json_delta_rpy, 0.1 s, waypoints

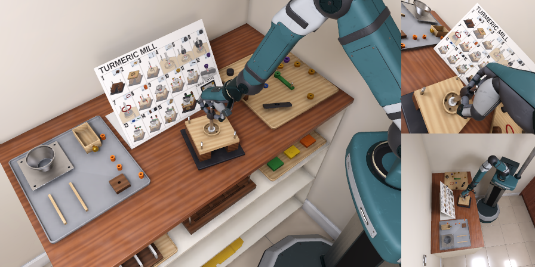R 471 -320 138, 3 3 -100, 73 -69 0, 14, tips 17 26 107, 17 65 108, 6 45 63. Base. Camera 516 454 1029, -1 -62 -78, -100 3 -1

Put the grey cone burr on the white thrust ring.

{"arm": {"position": {"x": 0.0, "y": -0.1, "z": -6.1}, "rotation": {"roll": -0.2, "pitch": 0.1, "yaw": 0.4}, "grip": 0.00, "thumb": {"thumb_x": 0.0, "thumb_y": 4.5, "thumb_z": -2.8}, "index": {"index_x": 0.9, "index_y": -6.0, "index_z": -2.8}, "middle": {"middle_x": 0.0, "middle_y": 0.0, "middle_z": -0.1}}}
